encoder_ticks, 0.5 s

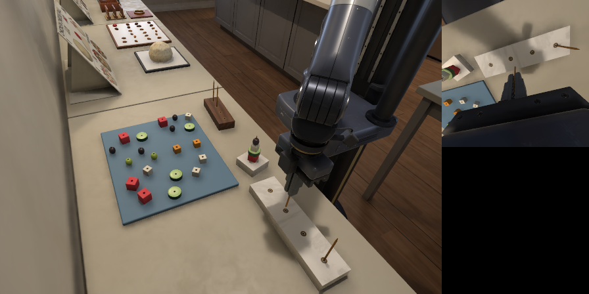R joints -41 37 92 0 51 41, 389 284 136, 0 -1 -100, 0 100 -1, 3. Torso joints 530. Base. Camera 714 554 590, -35 -66 -66, -90 43 5
1583,2465,3100,2046,2630,2515,3,530,0,0,2048

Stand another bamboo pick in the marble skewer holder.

1511,2521,3036,2049,2636,2586,1,530,0,0,2048
